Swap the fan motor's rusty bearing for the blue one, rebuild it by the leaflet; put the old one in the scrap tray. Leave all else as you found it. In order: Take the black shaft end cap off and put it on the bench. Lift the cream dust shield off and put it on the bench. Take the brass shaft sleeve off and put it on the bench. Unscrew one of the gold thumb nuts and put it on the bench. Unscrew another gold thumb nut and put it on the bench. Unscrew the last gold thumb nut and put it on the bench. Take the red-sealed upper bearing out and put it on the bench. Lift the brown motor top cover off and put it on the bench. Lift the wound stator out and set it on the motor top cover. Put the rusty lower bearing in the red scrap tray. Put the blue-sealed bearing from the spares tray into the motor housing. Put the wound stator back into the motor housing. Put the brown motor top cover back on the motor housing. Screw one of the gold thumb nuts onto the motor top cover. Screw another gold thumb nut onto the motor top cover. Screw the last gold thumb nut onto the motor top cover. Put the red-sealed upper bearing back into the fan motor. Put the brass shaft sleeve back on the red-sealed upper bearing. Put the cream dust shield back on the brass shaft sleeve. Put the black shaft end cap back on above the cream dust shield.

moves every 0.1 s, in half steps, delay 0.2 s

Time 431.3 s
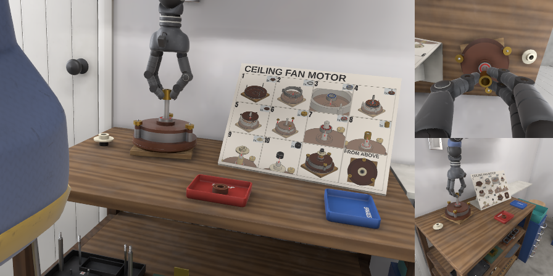C515 R474545527500600500403500524012t500482676i515515677m485517678e529417441

R499508498
R496508498
R496506498
R497506499
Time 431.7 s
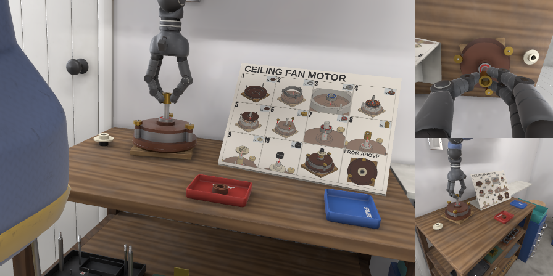C515 R474547527500600500403500524012t500482676i515515677m485517678e529419441

R499508498
R498508497
R499508498
R497508499
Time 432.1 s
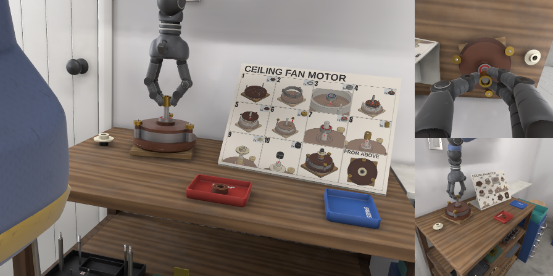C515 R474550527500600500403500524012t500482676i515515677m485517678e529420442

R497508499
R499508498e496508505
R499508498e496508505
R496508498e499510505
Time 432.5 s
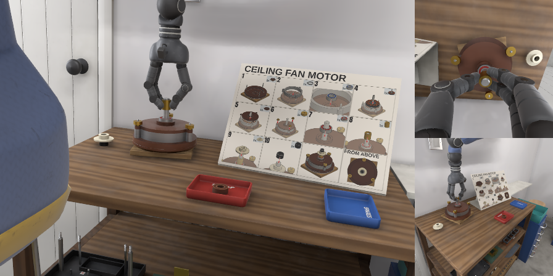C515 R474552528500600500403500524012t500482676i515515677m485517678e529422443

R497508499
R497508499
R499508498
R499506498
